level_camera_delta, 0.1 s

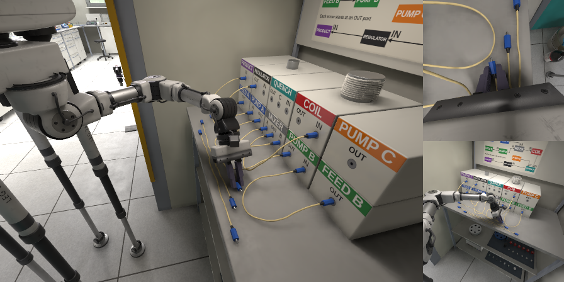R 75 436 417, 19 85 -49, -93 0 -36, 14. Base. Camera 454, 0 56 83, 100 0 0

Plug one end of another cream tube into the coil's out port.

R495484510500500500486 B500500500
